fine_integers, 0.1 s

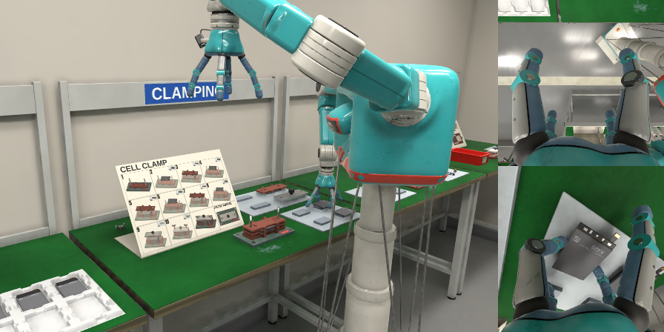R 107 -451 23, 0 0 -100, -53 85 0, 58, tips 0 -35 123, 86 0 116, 0 36 123, -85 0 117. L 427 335 537, 0 0 -100, 0 -100 0, 126, tips 0 73 123, 73 0 123, 0 -73 123, -73 0 123. Base. Camera 313 1237 614, 6 -97 -25, -100 -7 2
10677,-45081,2348,-8601,30167,7,5781,0,-3488,12302,8620,0,11613,0,3633,12311,-8520,0,11732,42710,33497,53692,31415,-1,-26,12610,0,7273,12312,7280,0,12308,0,-7281,12308,-7280,0,12308,0,0,0

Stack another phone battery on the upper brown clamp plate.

10730,-45083,4192,-8603,30164,-1,4332,0,-2960,12164,8320,0,11813,0,2817,12147,-8759,0,11467,42689,33506,53698,31408,-10,-8,12610,0,7273,12311,7281,0,12308,0,-7281,12308,-7280,0,12308,-12,-2,0
